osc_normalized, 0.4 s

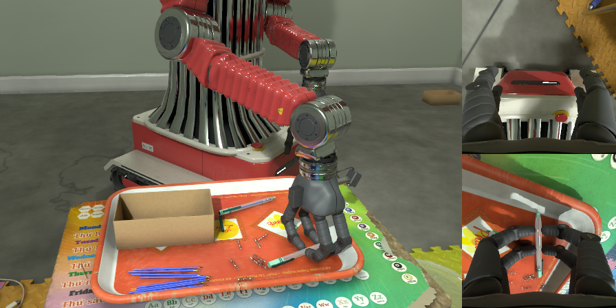R 537 -386 248, 8 -4 -100, 91 -39 9, 7, tips 18 -12 130, 18 11 130, -18 11 131, -18 -12 130. L 326 -9 266, -1 0 -100, 0 -100 0, 126, tips 18 74 147, 18 -74 147, -18 -74 147, -18 74 147. Camera 757 -922 703, -54 72 -43, 79 61 1

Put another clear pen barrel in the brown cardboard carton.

[-0.001, -0.002, 0.012, 0.000, 0.000, 0.000, 1.00, 0.000, 0.011, -0.013, 0.000, -0.021, -0.015, 0.000, -0.024, -0.017, 0.000, 0.023, -0.015, 0.000, 0.000, 0.000, 0.000, 0.000, 0.000, -1.00, 0.000, 0.000, 0.000, 0.000, 0.000, 0.000, 0.000, 0.000, 0.000, 0.000, 0.000, 0.000]
